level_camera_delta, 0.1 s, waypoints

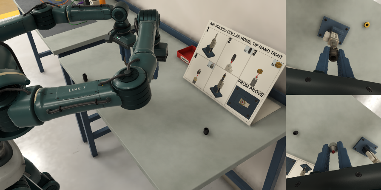R -10 592 853, 0 100 0, -97 0 24, 18. L -117 647 1063, 0 100 0, -66 0 75, 18. Base. Camera 850, -4 62 78, 100 7 0

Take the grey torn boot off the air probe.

R500500501500500499483 L500496500500500500482
